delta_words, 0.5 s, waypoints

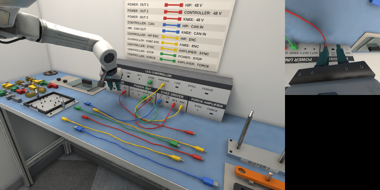R -127 329 760, 7 86 50, -99 1 12, 27. Base. Camera 407, 2 44 90, 100 -4 0

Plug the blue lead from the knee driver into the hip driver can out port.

R left 67 up 34 near 43 ccw 33 B500500500
